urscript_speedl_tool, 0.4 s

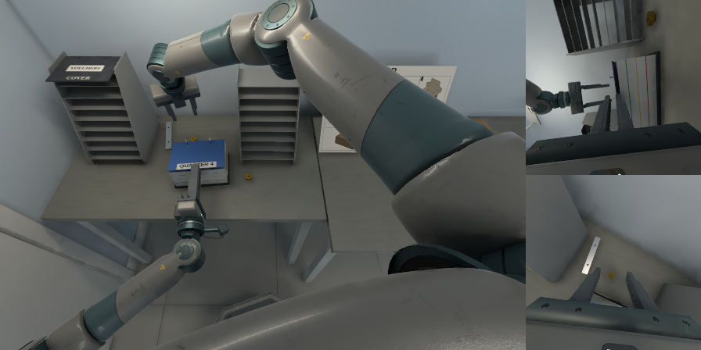R -271 572 641, -14 93 35, 93 -1 38, 61. L -204 605 424, -9 0 100, 0 100 0, 13. Base. Camera 715, 0 83 56, 100 0 0

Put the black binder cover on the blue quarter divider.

speedl(in_tool([0.000, -0.001, 0.000, 0.00, 0.00, 0.00]), a=5) # right
rq_move(134) # right
speedl(in_tool([0.001, -0.001, -0.021, 0.00, -0.02, 0.00]), a=5) # left
rq_move(232) # left
set_base([0.000, 0.000, 0.000])
